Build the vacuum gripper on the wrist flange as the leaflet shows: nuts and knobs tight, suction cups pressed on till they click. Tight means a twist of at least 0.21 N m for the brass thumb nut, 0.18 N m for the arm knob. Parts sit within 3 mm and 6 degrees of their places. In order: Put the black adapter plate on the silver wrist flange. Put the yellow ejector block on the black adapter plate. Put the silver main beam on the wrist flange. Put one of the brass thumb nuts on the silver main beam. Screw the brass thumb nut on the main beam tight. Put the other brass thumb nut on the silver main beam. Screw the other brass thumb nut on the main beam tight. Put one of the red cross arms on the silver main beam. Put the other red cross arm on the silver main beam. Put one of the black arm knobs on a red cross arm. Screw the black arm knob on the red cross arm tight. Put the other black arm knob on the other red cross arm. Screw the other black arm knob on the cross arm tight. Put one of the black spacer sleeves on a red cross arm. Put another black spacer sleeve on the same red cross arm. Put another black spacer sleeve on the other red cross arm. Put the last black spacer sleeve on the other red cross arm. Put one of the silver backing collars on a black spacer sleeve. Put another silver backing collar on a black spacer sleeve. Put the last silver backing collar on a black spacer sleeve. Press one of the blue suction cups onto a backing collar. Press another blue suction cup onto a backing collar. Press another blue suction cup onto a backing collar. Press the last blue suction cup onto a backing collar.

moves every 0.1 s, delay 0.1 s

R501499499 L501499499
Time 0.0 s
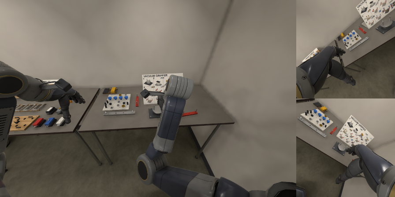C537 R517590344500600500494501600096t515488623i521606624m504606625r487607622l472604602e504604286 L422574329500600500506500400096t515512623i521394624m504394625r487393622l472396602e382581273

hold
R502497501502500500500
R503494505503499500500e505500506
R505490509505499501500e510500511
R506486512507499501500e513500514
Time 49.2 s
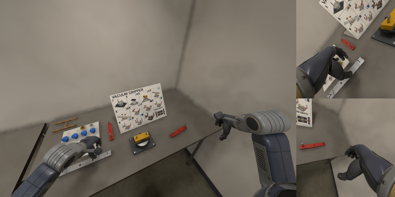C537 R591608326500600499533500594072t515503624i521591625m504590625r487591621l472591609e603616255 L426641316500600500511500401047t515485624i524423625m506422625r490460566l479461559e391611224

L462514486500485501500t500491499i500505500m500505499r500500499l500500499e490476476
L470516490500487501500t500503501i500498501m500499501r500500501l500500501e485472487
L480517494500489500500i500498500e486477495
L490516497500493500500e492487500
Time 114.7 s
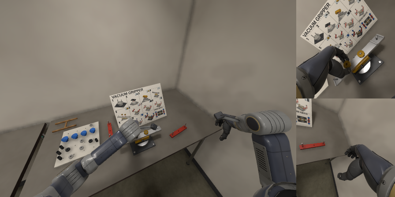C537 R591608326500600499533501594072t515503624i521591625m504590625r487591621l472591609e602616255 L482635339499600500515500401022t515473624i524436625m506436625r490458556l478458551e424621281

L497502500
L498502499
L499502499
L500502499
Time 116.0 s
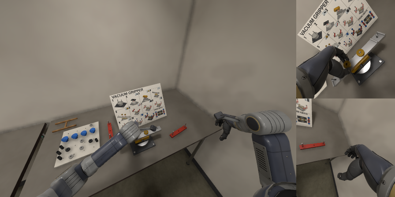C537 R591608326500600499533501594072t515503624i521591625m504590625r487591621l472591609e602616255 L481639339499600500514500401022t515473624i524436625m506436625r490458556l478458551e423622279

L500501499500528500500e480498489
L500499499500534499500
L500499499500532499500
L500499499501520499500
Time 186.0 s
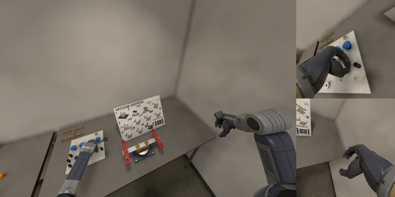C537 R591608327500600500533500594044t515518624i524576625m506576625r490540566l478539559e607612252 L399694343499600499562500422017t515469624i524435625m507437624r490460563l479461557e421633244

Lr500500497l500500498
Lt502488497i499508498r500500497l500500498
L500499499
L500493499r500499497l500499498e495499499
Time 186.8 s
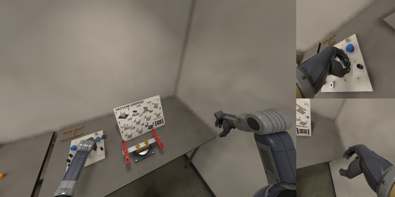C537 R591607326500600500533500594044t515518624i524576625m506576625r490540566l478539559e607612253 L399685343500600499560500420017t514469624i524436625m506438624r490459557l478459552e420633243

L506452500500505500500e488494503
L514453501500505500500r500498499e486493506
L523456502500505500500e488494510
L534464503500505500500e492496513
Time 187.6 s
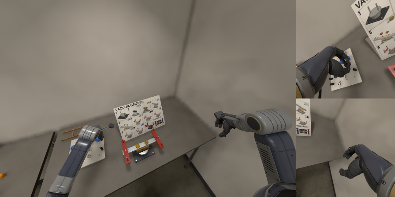C537 R591607327500600500533500594044t515518624i524576625m506576625r490540566l478539559e607612253 L422654345499600499548500412017t514469624i524436625m506438624r490457556l478458551e414629250

L550496504500505500500e504497520
L550496503500506500500e505496523
L550497504500505500500e506495525
L550497504500505499500e508494527
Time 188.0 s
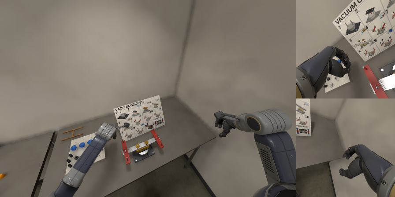C537 R591608326500600500533500594044t515518624i524576625m506576625r490540566l478539559e607612252 L445653347499600499541500409017t514469624i524436625m506438624r490457556l478458551e416628259

L549497503500505499500e510493528
L549497503500505499500e512492529
L549497504500505500500e515491530
L549496504501505500500e519490530
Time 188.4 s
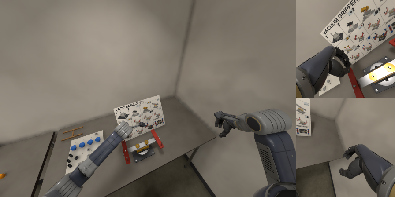C537 R591608326500600500533500594044t515518624i524576625m506576625r490540566l478539559e607612252 L467652349500600499534499406017t514469624i524436625m506438624r490457556l478458551e420625271

L549496503501505500500e521489528
L549496504500506499500e523488527
L548497504500506499500e526487526
L548498504500505499500e529487524
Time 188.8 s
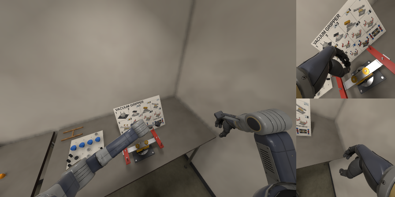C537 R591608326500600500533500594044t515518624i524576625m506576625r490540566l478539559e607612252 L489650351499600499526499403017t514469624i524436625m506438624r490457556l478458551e430620284

L548501504500505499500e531487520
L546507504501505500500e531488515
L541514502501505500500t503488496i498509497m501504499e529491510
L528521501501504499500e520497503
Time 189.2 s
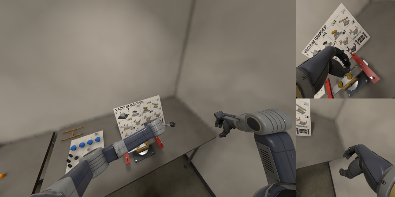C537 R591608326500600500533500594044t515518624i524576625m506576625r490540566l478539559e606612252 L510653353499600499519500402017t514469624i524436625m506438624r490457556l478458551e443615292

L514524500501503499500e511502499
L504521499
L500515499500501499500
L499507499
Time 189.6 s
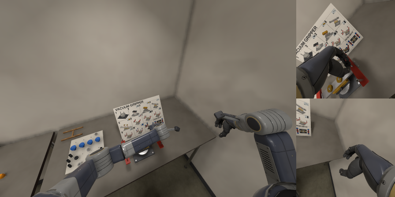C537 R591607326500600500533500594044t515518624i524576625m506576625r490540566l478539559e606612252 L516662354499600500515500401017t515469624i523436625m507438624r490457556l478458551e449615293

hold
hold
L498501498501500500500
L497502498502500501500
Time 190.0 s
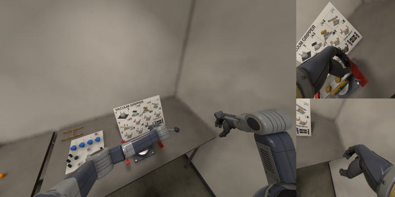C537 R591607326500600500533500594044t515518624i524576625m506576625r490540566l478539559e607612252 L516663354500600500515500401017t515469624i523436625m507438624r490457556l478458551e449615292

L497502499
L497501499
L498501499
hold
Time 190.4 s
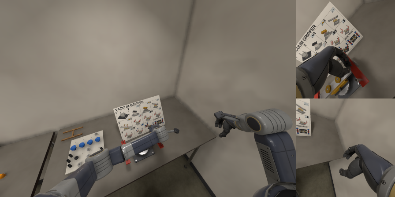C537 R591607326500600500533500594044t515518624i524576625m506576625r490540566l478539559e607612252 L516664354499600501515501401017t515469624i523436625m507438624r490457556l478458551e448616291

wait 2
L499499499500500499500
L499499499500500498500
L498500499
L498502499
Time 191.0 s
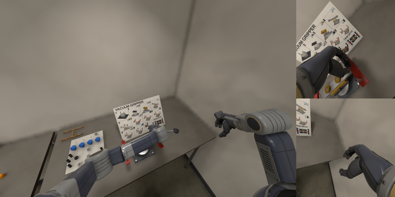C537 R591607326500600500533500594044t515518624i524576625m506576625r490540566l478539559e607612252 L516665354500600501515501401017t515469624i523436625m507438624r490457556l478458551e448616291

L499503499
L500504498
hold
hold
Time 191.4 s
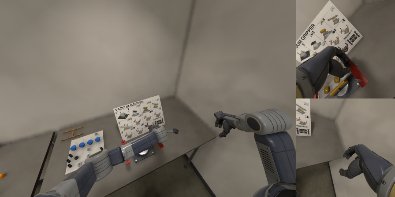C537 R591607326500600500533500594044t515518624i524576625m506576625r490540566l478539559e607612252 L516666354500600501515501401017t515469624i523436625m507438624r490457556l478458551e448617291

hold
L499501499
L499504499
L499504499
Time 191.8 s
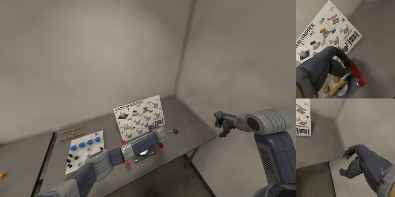C537 R591607326500600500533500594044t515518624i524576625m506576625r490540566l478539559e607612252 L516666354500600501515501401017t515469624i523436625m507438624r490457556l478458551e448617291

L499503498501502500500
L499501499501514500500t501488497i499508498
L499500499500528500500
L500499499500534499500e473500499
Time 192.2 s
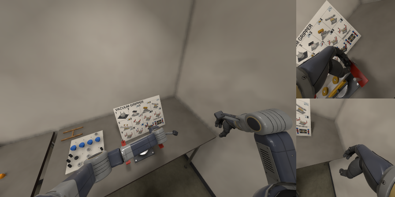C537 R591608326500600500533500594044t515518624i524576625m506576625r490540566l478539559e606612252 L516668354500600502506502400017t515469624i523436625m507438624r490457556l478458551e446618290

L500500499500532499500
L500499499500520499500
hold
hold
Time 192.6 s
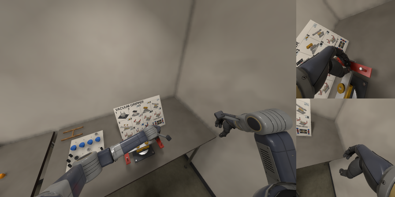C537 R591607326500600500533500594044t515518624i524576625m506576625r490540566l478539559e607612252 L516668354501600501464501407017t515469624i524436626m507438624r490457556l478458551e437617289

hold
Lt501491497i499506498
Lt501497499i500502499m500501499
Lt500501500i500499500m500499500
Lt500502500i500498500m500498500
Lt500503500i500497500m500497500
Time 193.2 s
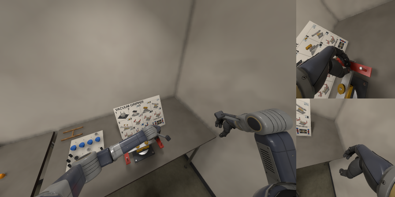C537 R591607326500600500533500594044t515518624i524576625m506576625r490540566l478539559e607612252 L516668354502600501463501407019t514470624i524435625m507437624r490457556l478458551e436617289

Lt500504500i500496500m500496500
Lt501511500i500489500m500486500r500502504l500501504
L498500499t501519500i500482500m500479500r500501503l500501503
L498500499t501524501i500477500m500475501r500502506l501502506
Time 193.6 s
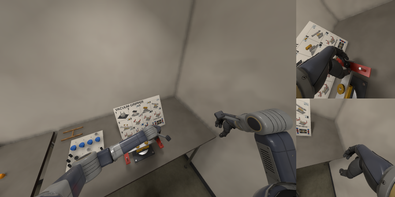C537 R591607326500600500533500594044t515518624i524576625m506576625r490540566l478539559e607612252 L516668354502600501463501407032t514476624i524429625m507430625r490458557l478459552e436617289

Lt500523501i500478500m500479501r500501504l500500503
Lr500500504l500500503
Lt500506499r500500502
L500499500501500500500r500500502l501500502
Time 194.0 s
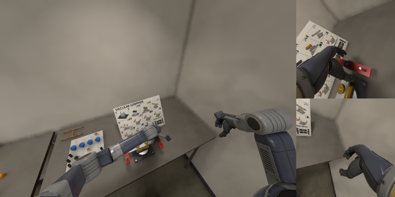C537 R591607326500600500533500594044t515518624i524576625m506576625r490540566l478539559e607612252 L516668354502600501463501407088t515505625i524401626m507402626r490459563l478460557e436617289

L502497505505500499500r500500502
L504495511509500498500r500500502
L505494513510500497500r500501501l500501501
L504495513509500497500
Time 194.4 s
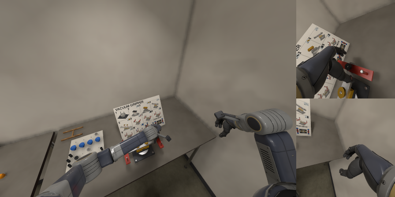C537 R591607326500600500533500594044t515518624i524576625m506576625r490540566l478539559e607612252 L517667357503600508463508407090t515506624i524400626m507401626r490459565l479460559e437618289

L500497515505498498500
L496499516502496500500
L495499514501495500500
L495499513501495500500
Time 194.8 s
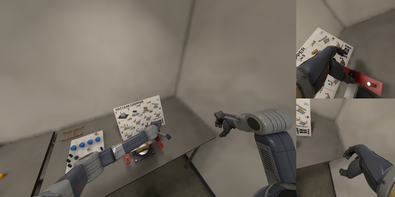C537 R591607326500600500533500594044t515518624i524576625m506576625r490540566l478539559e607612253 L518666364505599516466517407095t516510623i524400626m507401626r490460566l478461560e439617290

L499499512501496500500t499490503
R499500500 L503499511500495500500t501487504
L507498507500495499500t504486504
L510498502501495499500t507488503
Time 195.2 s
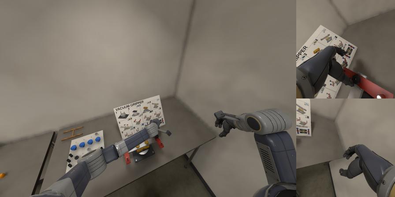C537 R591607327500600500533500594044t515518624i524576625m506576625r490540566l478539559e607612253 L518666369503599516473516405095t509511623i524400626m507401626r490460566l478461560e442615292

L511498496501495500500t508493502
L508499492500495500500t508499501
L503499490500495500500t502504499e504499500
L499499489500495500500t500507499
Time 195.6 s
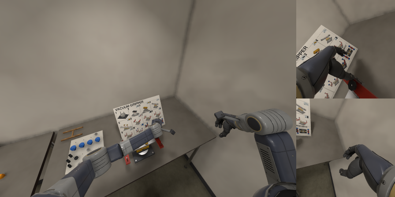C537 R591608326500600500533500594044t515518624i524576625m506576625r490540566l478539559e606612252 L521666369503599517480517404082t517498626i524400626m507401626r490460566l478461560e446615292

L495499489500495500500t498508498
L491500489500495500500t496510498
L487500492500496500500t495509497
L485500495500496500500t493509497
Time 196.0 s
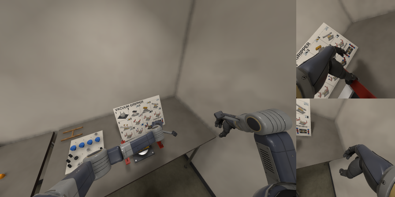C537 R591608326500600500533500594044t515518624i524576625m506576625r490540566l478539559e606612252 L520666365502598517487517402085t521501626i524400626m507401626r490460566l478461560e446616291

L484501499500495501500t491506498
L485500504500496501500t490503499
L487500508500496500500t491499500
L491500510500496500500t494495501
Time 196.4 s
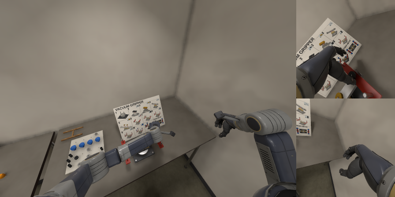C537 R591607326500600500533500594044t515518624i524576625m506576625r490540566l478539559e606612253 L515666365501598517494517402096t515513622i524400626m507401626r490460566l478461560e444618290

L497500510500496500500t498495501
L502499509500495500500t501494501
L505498507500495500500t503495501
L508498504500496500500t506494502
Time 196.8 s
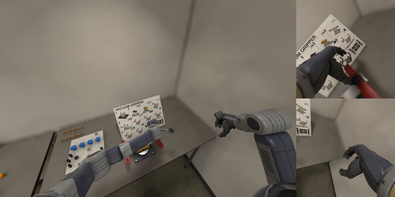C537 R591608326500600500533500594044t515518624i524576625m506576625r490540566l478539559e607612252 L514666369499599517501517401094t507509623i524400626m507401626r490460566l478461560e447616291

L509499499500496500500t509496502
L509499494500495499500t511499501
L508499490501495499500t512503500
L506500487501495500500t511508500
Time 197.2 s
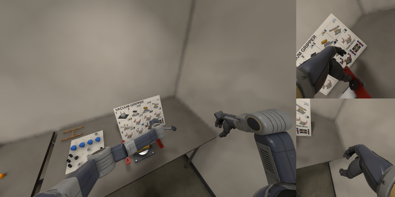C537 R591608326500600500533500594044t515518624i524576625m506576625r490540566l478539559e607612252 L516666370498599517507517402082t509498625i524400626m507401626r490460566l478461560e452614292

L500501485500495500500t507511499
L495501485499495500500t502513498
L490500489500495500500t499509498
L488499493500495500500t496506499e495501499
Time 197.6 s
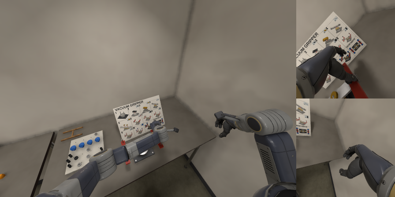C537 R591608326500600500533500594044t515518624i524576625m506576625r490540566l478539559e606612252 L517666365497599517514517402089t522505625i524400626m507401626r490460566l478461560e452616291

L487499497500496500500t495502499
L487499501500496500500t495499500
L488500504500495500500t494496501
L490500508500495500500t495494501
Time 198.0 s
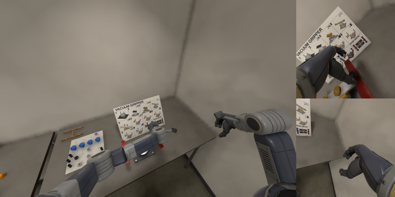C537 R591608326500600500533500594044t515518624i524576625m506576625r490540566l478539559e607612252 L512666364496598517521517404096t519513623i524400626m507401626r490460566l478461560e450617290

L493499510500496501500t495490502
L497499511500496500500t498487503
L502499511501495500500t503487503
L507500508501495500500t506489503
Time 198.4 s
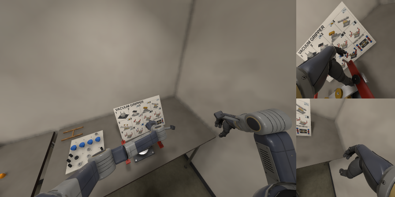C537 R591607327500600500533500594044t515518624i524576625m506576625r490540566l478539559e607612253 L510666368494599516527517405095t508511622i524400626m507401626r490460566l478461560e452615292

L510499503500495500500t509492503
L511499497500495499500t509498502
L508498493501495500500t506502500
L505498489501495500500t504505499
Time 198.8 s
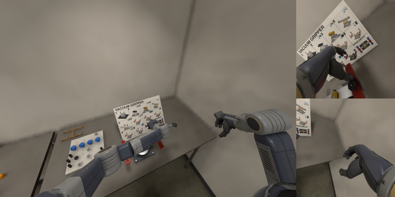C537 R591608326500600500533500594044t515518624i524576625m506576625r490540566l478539559e606612252 L513667369493599515534517407082t515497626i524400626m507401626r490460566l478461560e458612293

L502499487500496499500t502508499
L499499486500496500500t499510498
L494500488500495500500t496509498
L491500489499495500500t494509498
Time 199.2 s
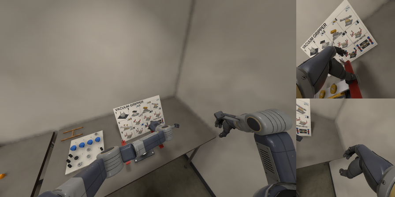C537 R591608326500600500533500594044t515518624i524576625m506576625r490540566l478539559e606612252 L514666365493598516540518410084t522500626i524400626m507401626r490460566l478461560e460613292

L487499492499496500500t492508498
L484499496500496501500t491504499
L484500501500496501500t491500499
L486500505500496500500t492496501
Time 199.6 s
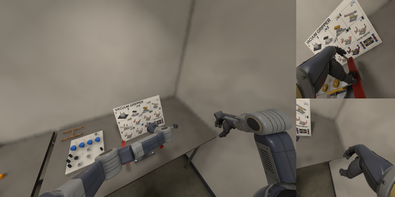C537 R591608326500600500533500594044t515518624i524576625m506576625r490540566l478539559e606612252 L510666362491599515547517413096t519512623i524400626m507401626r490460566l478461560e458615291

L489500509500495500500t494493502
L494499511500495500500t497491502
L499499510500496500500t501489503
L503499509501496500500t506489503
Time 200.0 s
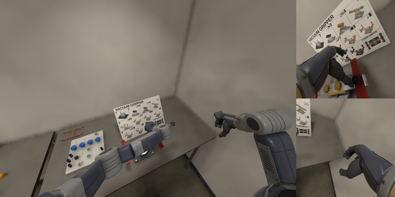C537 R591608327500600500533500594044t515518624i524576625m506576625r490540566l478539559e607612253 L506667366490599513553517417096t506513622i524400626m507401626r490460566l478461560e459613293

L507499506501495500500t509492502
L510499502501495500500t513495502
L511499497501495500500t515500501
L510499491500495499500t512505500
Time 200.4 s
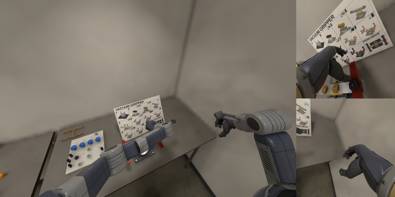C537 R591608326500600500533500594044t515518624i524576625m506576625r490540566l478539559e607612252 L508667368489598513558517420081t508497625i524400626m507401626r490460566l478461560e466610294

L507500488500497499500t507508499
L503500487t502510499
L497499488t499508499
L494499490t496506499
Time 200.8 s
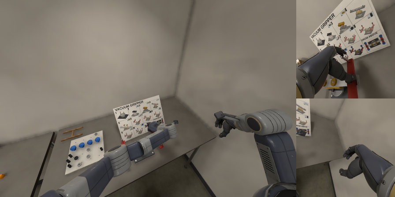C537 R591608326500600500533500594044t515518624i524576625m506576625r490540566l478539559e606612252 L511667364489599513561517423086t523502625i524400626m507401626r490460566l478461560e467610292

L495500494t494504499
Lt492502500
Lt491500500
Lt492497500
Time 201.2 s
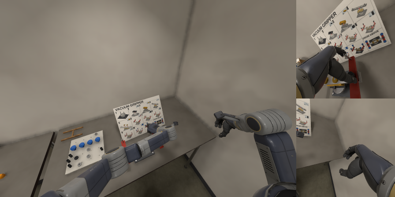C537 R591608326500600500533500594044t515518624i524576625m506576625r490540566l478539559e606612252 L510667362489599513562517423094t521510624i524400626m507401626r490460566l478461560e466611292

Lt493496501
Lt494495501
L494499498t494494501
L490499496t495493501e491502502
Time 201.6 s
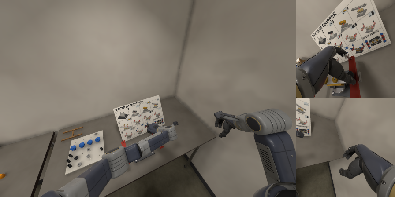C537 R591608326500600500533500594044t515518624i524576625m506576625r490540566l478539559e606612252 L510667362489599513562517423095t515510624i524400626m507401626r490460566l478461560e465611292

L487499498t496493501
L487499503t497492501
L489499507t499492501
L493499510t501492502
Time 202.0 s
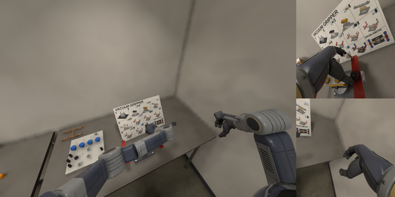C537 R591608326500600500533500594044t515518624i524576625m506576625r490540566l478539559e606612253 L506667361489599513562517423093t510508623i524400626m507401626r490460566l478461560e461613292

L497498512t504494502
L502498511t506495502
L507499508t507497501
L511499504t508501500
